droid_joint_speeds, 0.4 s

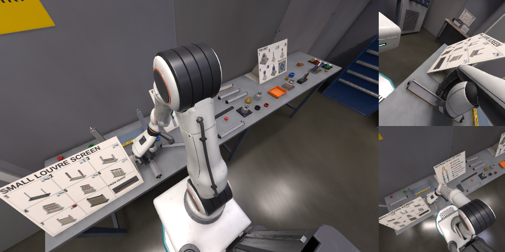R joints 2 15 135 40 55 -152, 408 118 44, 0 0 -100, -1 100 0, 9, tips 21 51 175, 34 82 177, 9 82 177, -14 57 93, -30 55 84. Torso joints 538. Base. Head -34 52. Camera 3 115 778, 51 -34 -79, -56 -83 0

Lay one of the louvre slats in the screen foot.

[0.00, 0.00, 0.00, 0.01, 0.00, -0.01, 0.96, 0.000, 0.007, 0.003, 0.000, -0.009, 0.002, 0.001, -0.006, 0.002, 0.000, -0.001, 0.003, 0.000, 0.000, 0.000, 0.000, 0.000, 0.000, 0.000, 0.00, 0.00]
